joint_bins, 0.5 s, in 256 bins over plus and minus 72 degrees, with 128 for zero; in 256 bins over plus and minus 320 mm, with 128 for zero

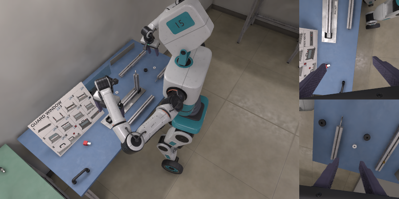R joints 127 49 -126 121 -77 91 -21, 363 -298 987, -7 -31 -95, 99 -11 -4, 56. L joints 125 74 -98 113 -70 109 -48, 360 359 1103, 0 0 -100, -100 0 0, 128. Torso joints 371. Base. Camera -77 844 2116, 22 -53 -82, -93 -37 -1

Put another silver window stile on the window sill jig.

84 99 117 128 102 134 181 111 128 128 128 129 128 128 128 255 129 128 128 128
